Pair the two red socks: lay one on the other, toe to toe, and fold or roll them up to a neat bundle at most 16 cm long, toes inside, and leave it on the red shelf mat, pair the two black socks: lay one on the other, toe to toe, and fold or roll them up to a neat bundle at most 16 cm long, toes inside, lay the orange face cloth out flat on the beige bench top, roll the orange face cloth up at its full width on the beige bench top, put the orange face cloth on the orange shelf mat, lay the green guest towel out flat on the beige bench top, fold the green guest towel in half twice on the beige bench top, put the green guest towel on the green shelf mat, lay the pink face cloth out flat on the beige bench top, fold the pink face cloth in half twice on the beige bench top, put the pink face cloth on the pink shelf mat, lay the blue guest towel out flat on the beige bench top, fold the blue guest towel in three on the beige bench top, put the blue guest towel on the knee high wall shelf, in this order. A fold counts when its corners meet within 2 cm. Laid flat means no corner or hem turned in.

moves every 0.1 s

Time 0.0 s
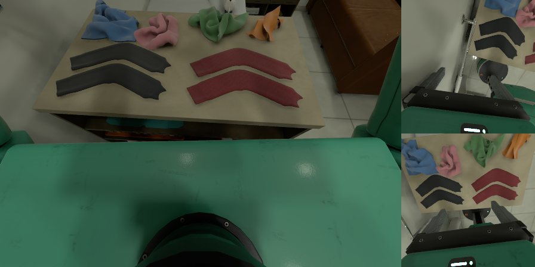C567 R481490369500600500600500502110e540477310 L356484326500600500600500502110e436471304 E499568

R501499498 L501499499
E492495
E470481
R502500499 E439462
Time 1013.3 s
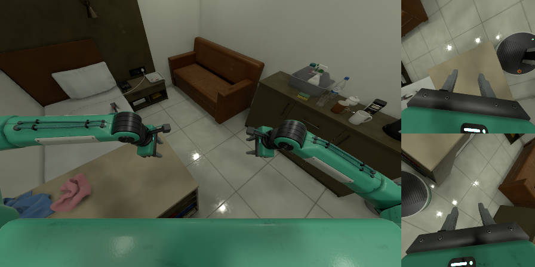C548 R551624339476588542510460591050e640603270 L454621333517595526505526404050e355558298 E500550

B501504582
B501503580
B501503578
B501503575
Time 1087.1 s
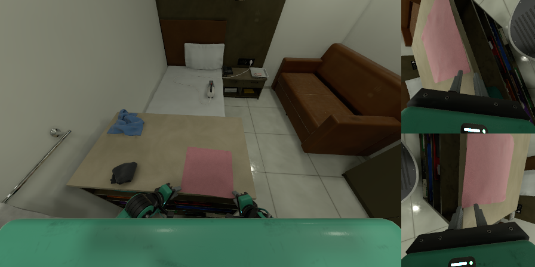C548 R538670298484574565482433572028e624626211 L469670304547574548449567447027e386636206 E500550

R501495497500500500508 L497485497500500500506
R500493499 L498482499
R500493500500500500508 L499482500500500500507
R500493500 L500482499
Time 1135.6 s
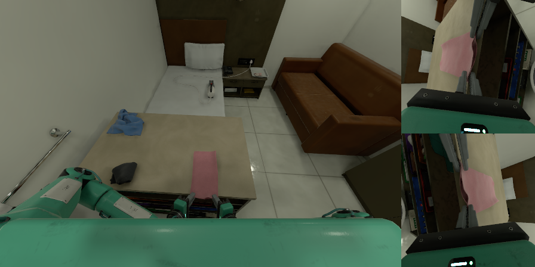C548 R513672299468552579504417556003e622629262 L488672300542553574496582443009e383619295 E500550

L500500500501500500503
L500500500501500500503
L500499499500500500497
L500499499
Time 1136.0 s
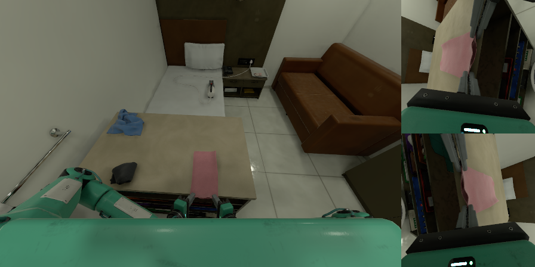C548 R513672299468552579504417556003e622629261 L488672300542553574496583444004e383619295 E500550

L500499499500500500497
hold
L500500499500500500504
L500500499500500500495
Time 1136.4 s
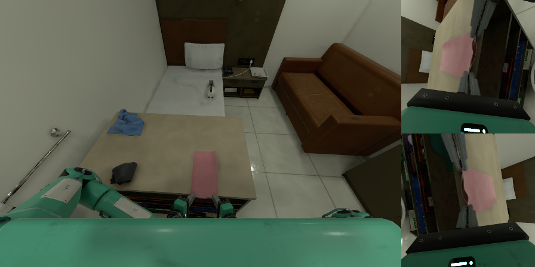C548 R513672299468552579504417556003e622629261 L489672300542553574496583444004e383619295 E500550

hold
hold
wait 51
R500499500e499499504
Re499499504
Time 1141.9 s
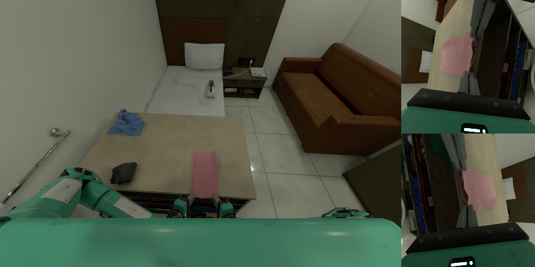C548 R513672299468552579504417556003e622629262 L489672300542552574496583444003e383619295 E500550

hold
hold
R500495500496500500500 L499495501496500500500
R500490501492500500500 L499490502492500500500e496488510
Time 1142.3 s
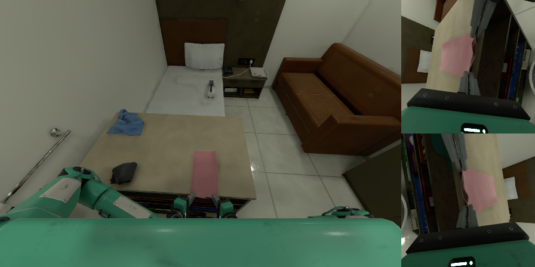C548 R513671299468555577504420559003e622628263 L488670301542555572496580441003e383618296 E500550

R500488502491500501500 L500487502491500501500
R500488503490500501500 L501487503490500501500
R501487505487500501500 L501486504487500501500
R501485507484500501500 L500485506484500501500
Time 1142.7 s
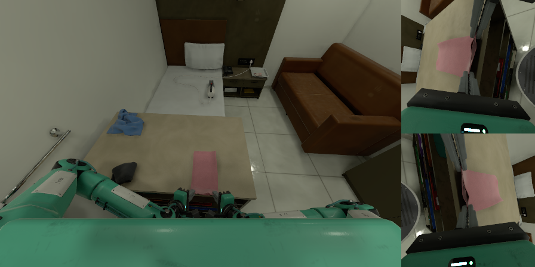C548 R513665301467567566505431572003e624625267 L489665303541568561495569428003e381612300 E500550

R500484508483500501500 L500484508483500501500e495472519
R500484508483500501500 L501484508482500501500e496469520
R500485509482500501500 L501484509482500501500e497469519
R501485509482500501500 L500485509482500502500e497468518
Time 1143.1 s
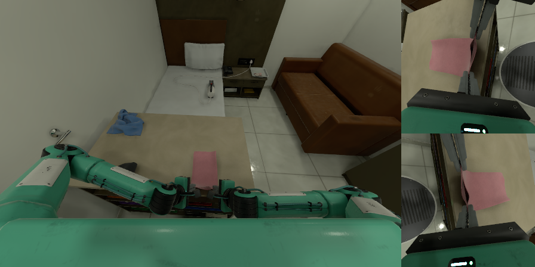C548 R513659305466582547506453588003e625619277 L489658307540582541494547412003e379600308 E500550

R501485510483500501500 L500485510482500502500e497467517
R501485512483500501500 L501485511483500501500e498466516
R501485513482500501500 L501485513483500501500
R501485514483500501500 L501485514483500501500
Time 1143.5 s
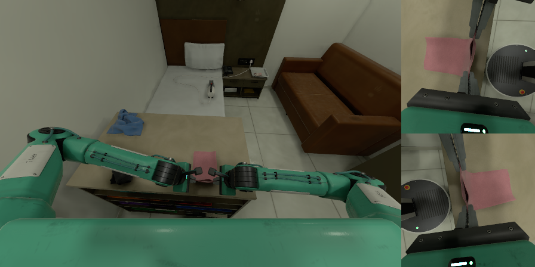C548 R514654310464589527507473596003e625611287 L489653311538590522493526404003e379586315 E500550

R501486514483500501500 L501486514483500501500
R501488515483500501500 L501488515483500501500
R501490517484500500500 L501490516484500502500
R501493518486500499500 L501493517486500503500
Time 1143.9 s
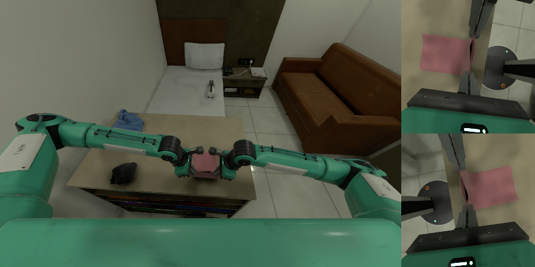C548 R514648318464593502507500600003e625604294 L490647319536593497493499400003e379575319 E500550

R501495519487500499500 L501495519487501503500
R501496519487500499500 L501496520487501503500
R501498519487500499500 L501497519487500503500
R501499519487499499500 L501499519487500504500
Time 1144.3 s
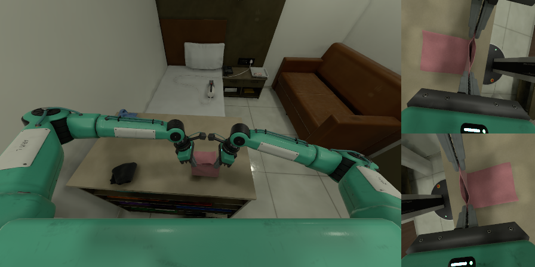C548 R515647326465593486507518598003e621602300 L490646327532593481492482402003e384572322 E500550

R501502520487499498500 L501502520488500504500
R501505520487499498500e484497516 L502505520488501503500e519505509
R501507520488499499500 L501508519488501503500e521507509
R501508519488499499500 L501509519488501503500e522510508
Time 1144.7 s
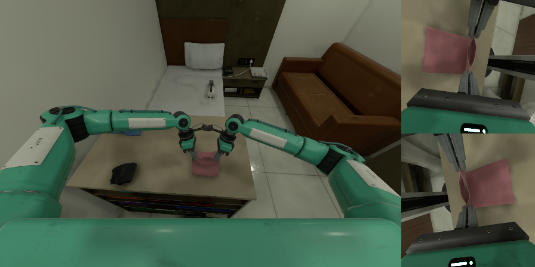C548 R515650336467588465506539592003e614601306 L491649337526588461493461408003e392574326 E500550

R502509519488500498500 L501510519488500503500e524512508
R502509519489500498500 L501510518489500503500
R501511516490499499500 L501510516491501503500
R501511514492499499500 L501511515492501502500
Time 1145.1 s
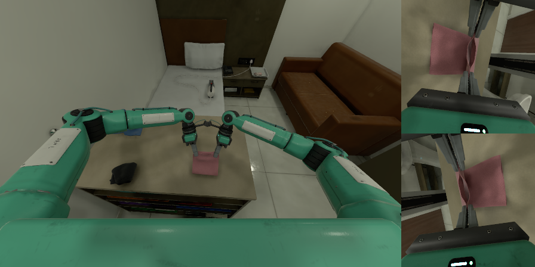C548 R516654344469581451506553584003e606603311 L492653345522582447494447416003e402579328 E500550

R501512513493499499500 L501512514493501502500
R501512512493499499500 L500513512493501502500
R501513512492499499500 L500513511493501502500
R501512511493499499500 L500512511493501502500
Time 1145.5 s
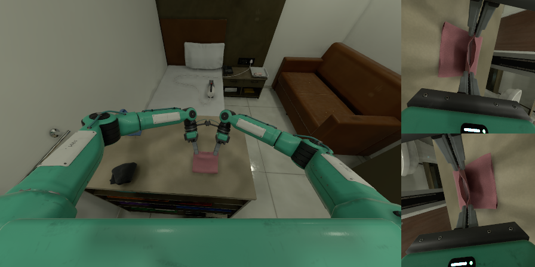C548 R517660350471575441505563577003e598604315 L492659351520576438494437422003e412585330 E500550

R501507506 L500507507
L500502502499500501500
R500499499
R500499499500500500500
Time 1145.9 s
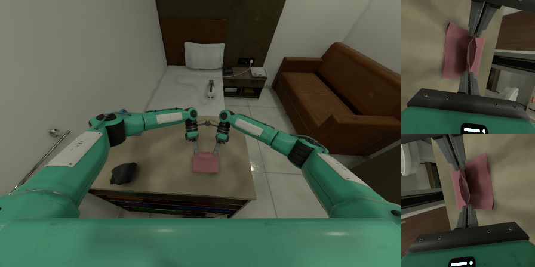C548 R517661351471574440505564577003e595605315 L492661352519574436495435424003e416586330 E500550

L499499499
hold
hold
hold
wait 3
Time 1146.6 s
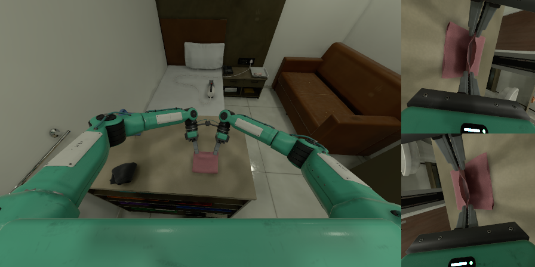C548 R517661351471574439505564576003e595605316 L492661352519574436495435424003e416586330 E500550

R498504504499500499500 L498504504499500500500
R497509509498499499500 L497509509498501501500
R496511511498499499500 L497511511498501501500
R497511511498499499500 L498511510498501501500
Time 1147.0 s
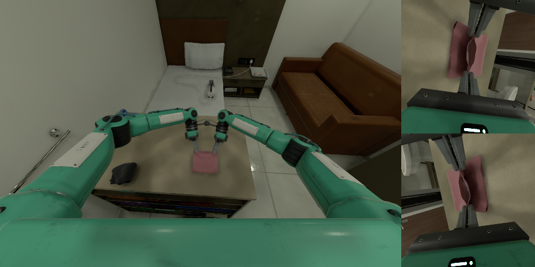C548 R516665354472573437505566575003e589605317 L491664356518573434495434425003e421589330 E500550

R498509509 L499509507
R499508506 L499508505
R500507505 L500507505
R501507505 L500507504
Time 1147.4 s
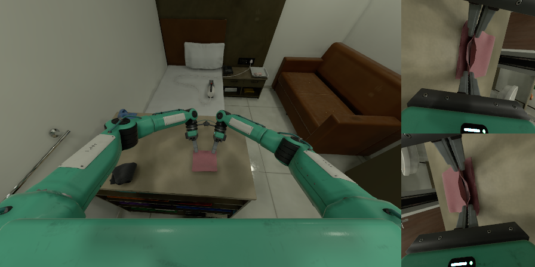C548 R515669358473572436505567574003e583606319 L491668359517572433495433426003e427591330 E500550

R500504503 L500504502
hold
R500499499
hold
hold
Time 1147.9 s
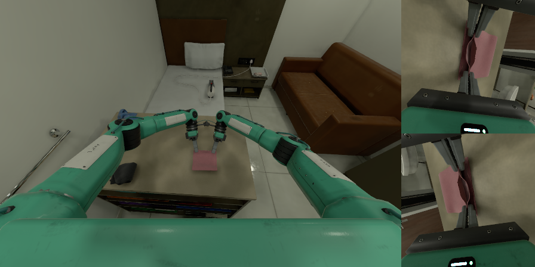C548 R516670359473572436505567574003e582606319 L491669360517572433495433426003e428592330 E500550

hold
R499498499500500500505 L500498499500500500514
R499497498500500500511 L500497499500500500511
R500496498 L500497499
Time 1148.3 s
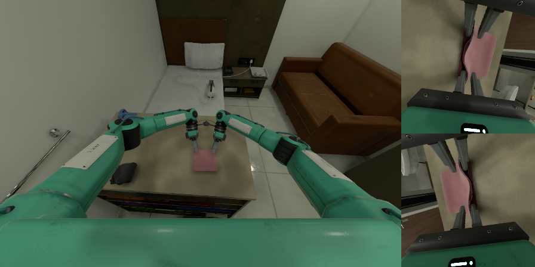C548 R515670359473572436505567574014e582606320 L491669360517572433495433426014e428592330 E500550

R500497499 L500497499
R500497502501500500500 L500497501501500500500e506496502
R500498504502500500500 L500498504502500500500
R500499506503500500500 L500498506502500500500
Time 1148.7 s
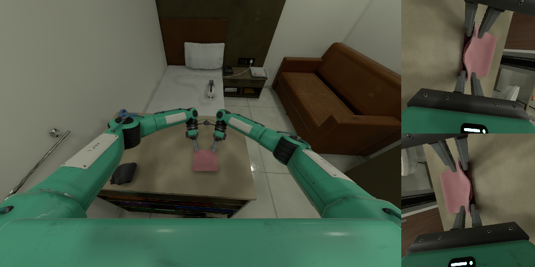C548 R516669360473573438505566575014e582605320 L492669362517573434495434425014e429590330 E500550

R500499506503500500500 L500499506503500500504
R501498507503500499500 L500498507504500500500
R501498508504500499505 L500498507504500500500
R500498508505500500500 L500498508505500499500
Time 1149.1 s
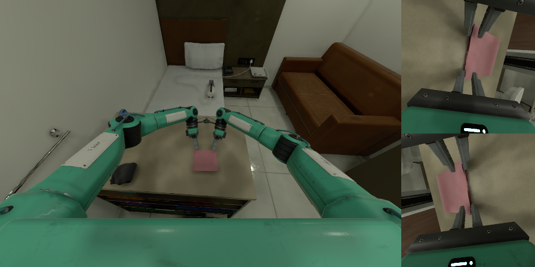C548 R516669364473577442505562578019e582604321 L492668365517577438495438422018e430589331 E500550

R501497508506500500515 L500497508506500499513
R501490506510500499500e511491502 L500490506509500500500
R500483504514500499515e522489500 L500483504514500499515
R500479502516500499500 L499479503516500499500
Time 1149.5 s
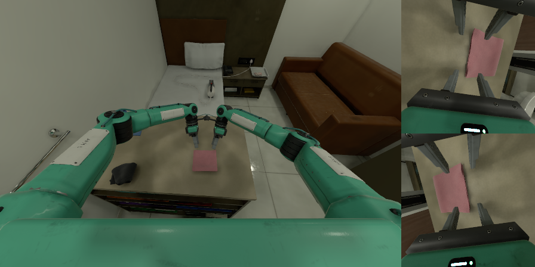C548 R516664367474586455506548588046e588600321 L492663368518586452494452413046e422584332 E500550

R500479502516500499515 L499479502516500499514
R500479503516500499500 L500478503516500499500e476477501
R500481503515500499500 L500480503515500498500e480478501
R500488501509500500500 L500487501509500499500
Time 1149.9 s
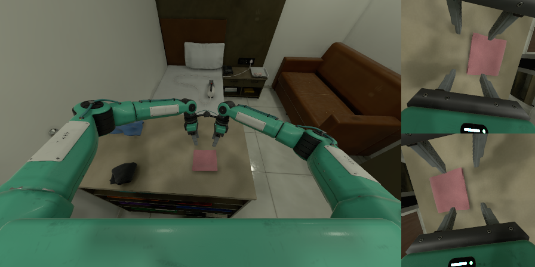C548 R516656368476594475506527596061e598596319 L492655370520594472493473404060e411574332 E500550

R500495499503500500500
hold
hold
R515498493503500500505 L503500493503501501500
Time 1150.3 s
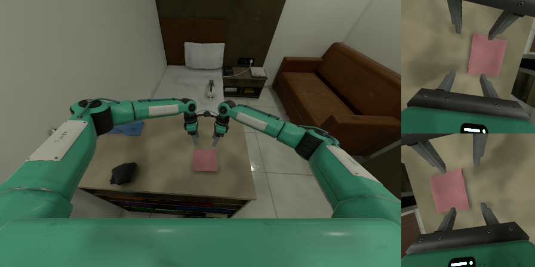C548 R516656368476594476507526596061e599596319 L492655370520594472493473404060e410573332 E500550

R529496486507500501500 L506501487506501503500
R536496482509501501500 L509501484506501504500
R536496483509501501500 L510501485506501504500
R535497485509500501500 L508502486506501504500
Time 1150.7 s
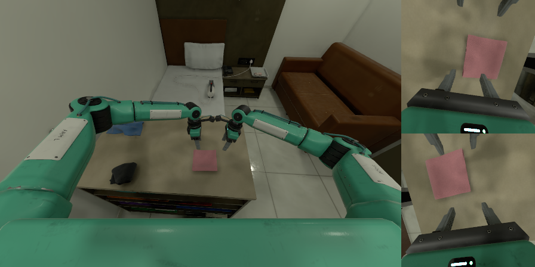C548 R530654362475596488507514599066e615595309 L495656365514597481493481402060e410571333 E500550

R534497485508500500505e535491474 L507502486506501504500
R533497484508500500500e534489473 L507503485506501504500
R532496483509500501500 L508503486506501504500
R522498477508500501500 L506505487505501504500
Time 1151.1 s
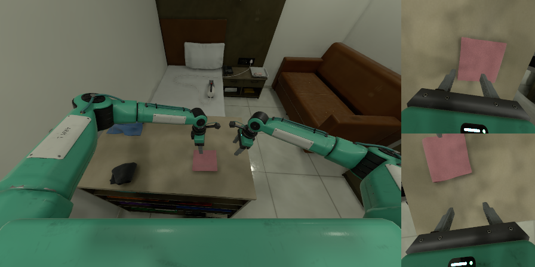C548 R546653355474596503507499600071e631591296 L499658358507599490492491401060e413569334 E500550

R512500471508500502500 L503507489504500503500
R505501469509499502500 L502510490503500502500
R504500468509499502500 L502510490503500502500
R505500468508500502500 L502510490503500503500e510501502
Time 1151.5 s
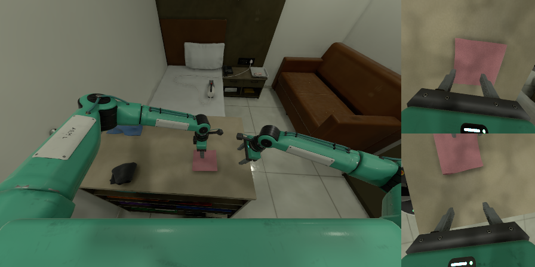C548 R549654343471595514507488599071e641589283 L500662355504600495492495400060e416569335 E500550

R506501468508500502500 L502510489503500503500
R506501468509499502500 L502509490503500503500
R505501469509499502500 L502509491503500502500
R502502471509500502500 L501510494502500501500
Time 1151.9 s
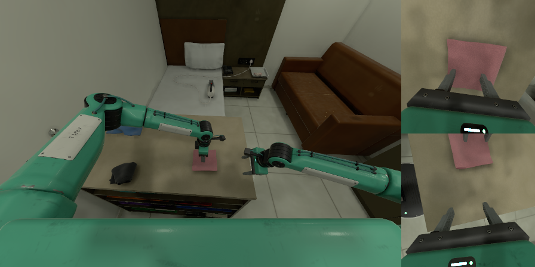C548 R552654329468591527507473596071e648586270 L501666351500600499492499400060e419569335 E500550

R498502474510500501500 L500509497
R497502476510499501500 L499509499
R498503477510499501500 L499509500
R498503476510499501500 L499509500
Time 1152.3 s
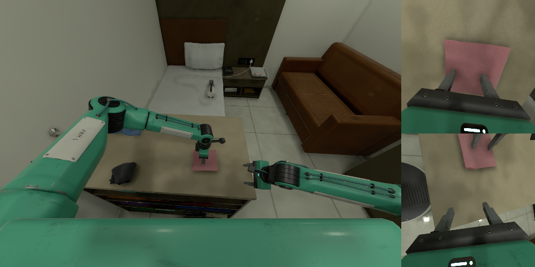C548 R551656318466585540506459591071e651585261 L502671351499600500492499400060e420572335 E500550

R498502477509499501500 L499507499
R499500486506500500500 L499504499
R499499495
hold
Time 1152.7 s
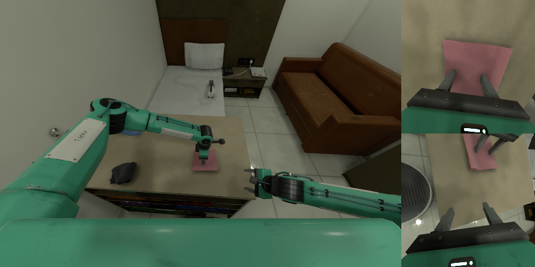C548 R551656314466582546506453588071e652585256 L502672351499600500492500400060e421574335 E500550

hold
hold
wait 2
R498499499
hold
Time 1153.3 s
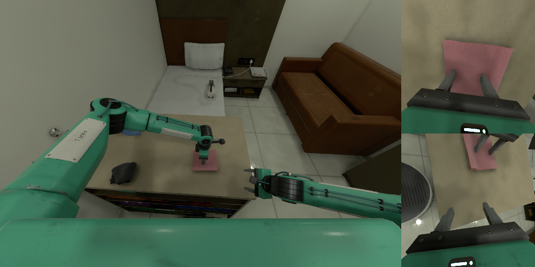C548 R551656314466582546506453588071e652585256 L502672351499600500492500400060e421574335 E500550

hold
hold
L499501494499493500500
L498501490499487500500
L498501487500485500500e499501499
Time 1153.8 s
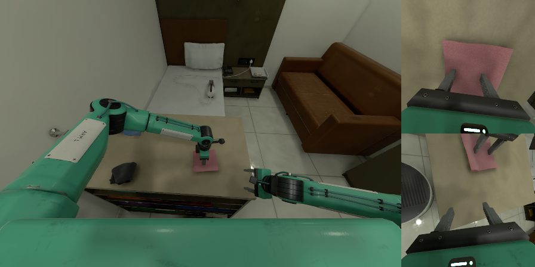C548 R551656314466582546506453588071e652585256 L501672349500600500502500400060e420574335 E500550

L498501487500485500500e499500499
L498501487499484500500
L498501487499484500500
L498501488499485500500
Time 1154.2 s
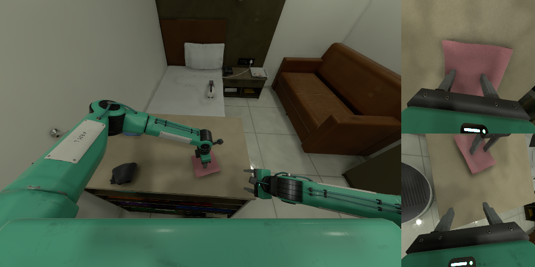C548 R551657314466582546506453588071e652585256 L501673345500600500525500403060e419575335 E500550

L498501487499485500500
L498501487499484500500
L498500487499484500500
L498501487499484500500e498503499
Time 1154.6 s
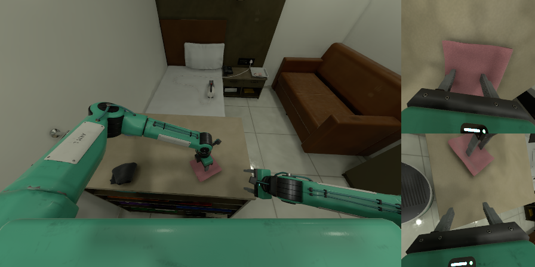C548 R551657314466582546506453588071e652585256 L501673341499600500543500410060e418577334 E500550

L498501487499485500500
L499500487499485500500
L499501488500484500500
L498501488500484499500
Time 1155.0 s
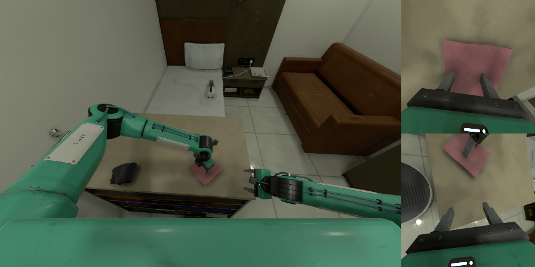C548 R551657314466582546506453588071e652585256 L501673336499600500563500422060e417578333 E500550

L498501487499485499500
L498501487499485500500
L498501487499484500500e499505499
L498501488499484500500
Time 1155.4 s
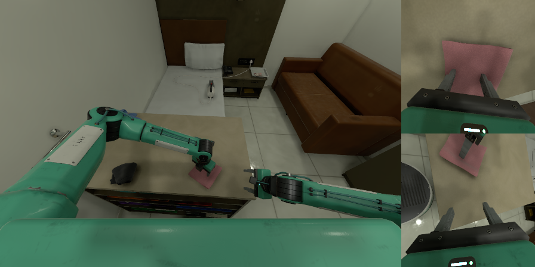C548 R551657314466582546506453588071e652585256 L500673331500600500578500438060e415581333 E500550

L498501488499484500500
L498501487500484499500
L498501487500485499500
L499501487499485499500
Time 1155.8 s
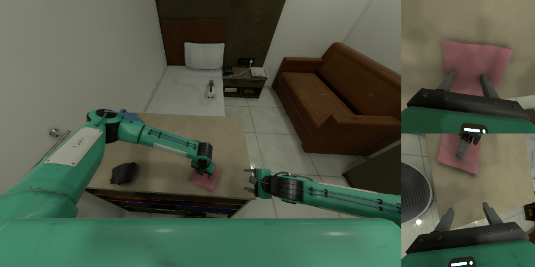C548 R551656314466582546506453588071e652585256 L500672326500600500592500460060e414583332 E500550

L499500487499484500500
L499501487499484500500
L499501488500485499500e498506497
L498501488500485499500
